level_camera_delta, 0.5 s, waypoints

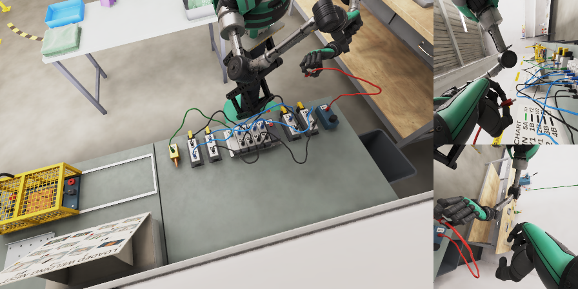R 406 518 629, 65 74 -20, 30 -1 95, 22, tips 17 21 107, 17 72 108, 6 44 74, -10 40 66, -21 39 59. L 323 675 647, -33 33 -88, 85 51 -13, 1, tips 17 -35 105, 19 -57 108, 7 -44 63, -10 -43 56, -22 -42 51. Base. Camera 992, -8 89 45, 100 9 0

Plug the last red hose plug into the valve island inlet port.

R500500500500500500501t500500500i501500500m500501500r500500500l500500500 L500500500500500500499t501486492i502515491m500500500r500501501l501500500 B500500500
